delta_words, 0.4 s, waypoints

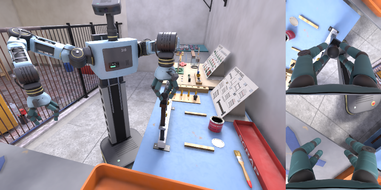R -469 396 531, 0 100 0, 93 0 37, 59, tips 19 -38 131, 19 37 131, -19 37 131, -19 -37 131. L 86 290 540, 0 100 0, -96 0 -28, 28, tips 19 23 131, 19 -22 131, -19 -22 131, -19 22 131. Base. Camera 618, -1 47 88, 100 3 0

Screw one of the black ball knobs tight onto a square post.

R right 0 tipaway 0 open 1t500500500i500500500m500500500r500500500 L right 0 ccw 62t500500500i500500500m500500500r500500500 B500500500
